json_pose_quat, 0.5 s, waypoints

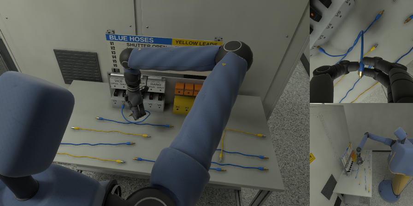R 719 -50 147, -1 0 -100, -77 -64 1, 6, tips 0 -15 158, 15 11 160, -15 15 160. Base. Camera -105 -270 1073, 70 10 -71, 14 -99 0
{"arm": {"position": [0.719, -0.050, 0.147], "rotation": [0.000, 0.906, -0.423, -0.007], "gripper": 0.006, "thumb": [0.000, -0.015, 0.158], "index": [0.015, 0.011, 0.160], "middle": [-0.015, 0.015, 0.160]}, "base": [0.000, 0.000, 0.000]}

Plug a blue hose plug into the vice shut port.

{"arm": {"position": [0.770, -0.008, 0.152], "rotation": [-0.008, 0.593, -0.805, -0.004], "gripper": 0.000, "thumb": [0.000, 0.003, 0.146], "index": [0.015, -0.005, 0.150], "middle": [-0.015, -0.001, 0.151]}}
